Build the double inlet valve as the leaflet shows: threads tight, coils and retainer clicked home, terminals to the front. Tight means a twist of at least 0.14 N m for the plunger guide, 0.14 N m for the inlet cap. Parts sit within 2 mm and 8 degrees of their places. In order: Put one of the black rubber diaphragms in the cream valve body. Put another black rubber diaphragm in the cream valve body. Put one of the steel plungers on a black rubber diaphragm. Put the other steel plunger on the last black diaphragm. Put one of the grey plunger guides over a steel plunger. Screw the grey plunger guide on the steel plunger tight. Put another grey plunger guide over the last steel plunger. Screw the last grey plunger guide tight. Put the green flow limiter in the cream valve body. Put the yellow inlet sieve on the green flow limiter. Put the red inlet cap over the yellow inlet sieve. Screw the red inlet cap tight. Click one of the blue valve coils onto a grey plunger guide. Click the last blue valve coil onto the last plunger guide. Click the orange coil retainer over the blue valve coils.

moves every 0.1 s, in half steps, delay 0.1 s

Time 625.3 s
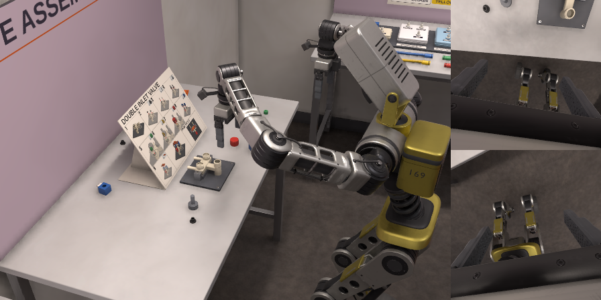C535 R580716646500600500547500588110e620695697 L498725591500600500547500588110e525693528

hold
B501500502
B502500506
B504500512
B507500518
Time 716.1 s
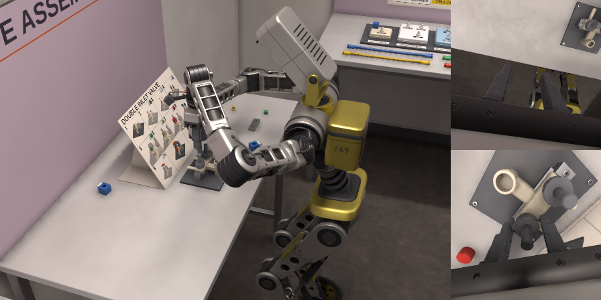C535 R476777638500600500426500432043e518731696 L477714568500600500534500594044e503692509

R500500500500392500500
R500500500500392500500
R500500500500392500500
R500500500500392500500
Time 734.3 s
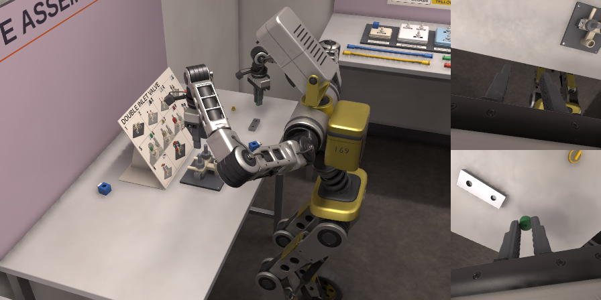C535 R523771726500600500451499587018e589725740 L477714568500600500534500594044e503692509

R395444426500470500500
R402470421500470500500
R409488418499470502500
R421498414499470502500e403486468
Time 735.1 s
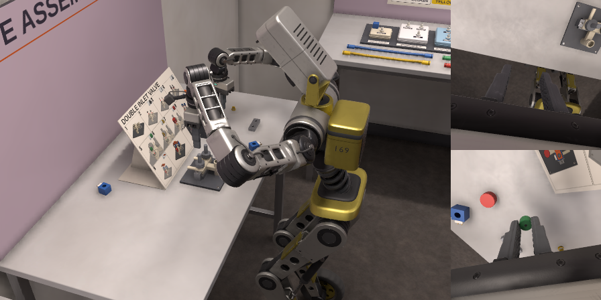C535 R488761692500600501419500559018e547722729 L477714568499600500534500594044e503692509

R472500390499470502500e437474449
R483498383500470500500
R492498379500470500500
R503500374500470500500
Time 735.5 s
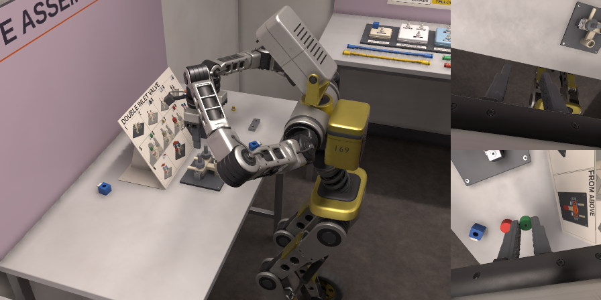C535 R481761667500600501408500540018e532719717 L477714568500600500534500594044e503692509

R511500372498470499500
R517510380498474499500
R519524393499478502500
R518540418499482502500
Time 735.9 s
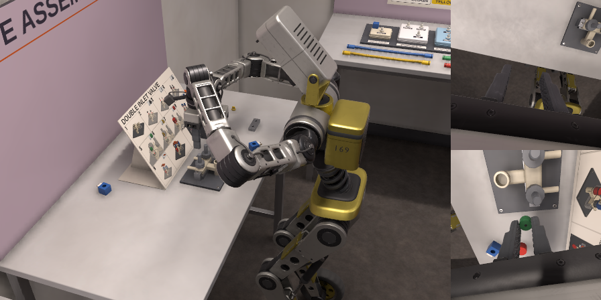C535 R483762640500600501402500519018e520718700 L477714568500600500534500594044e503692509

R514548445498488499500
R507540472498494499500
R502524489
R502510497
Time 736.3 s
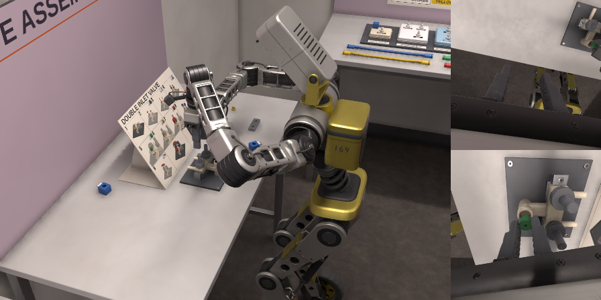C535 R486771627500600501400500509018e516723692 L477714568500600500534500594044e503692509

R500504500
hold
hold
R500502500
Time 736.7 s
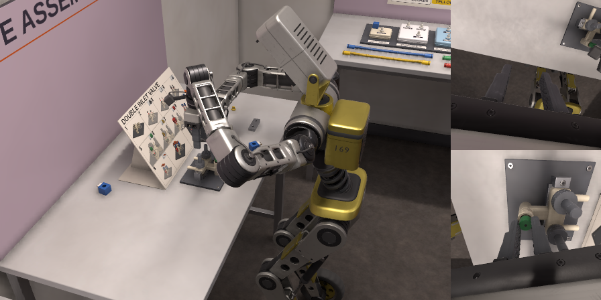C535 R486772626500600500400500509018e516724692 L477714568500600500534500594044e503692509

R499504502
R499504502
R499504502
R502504501
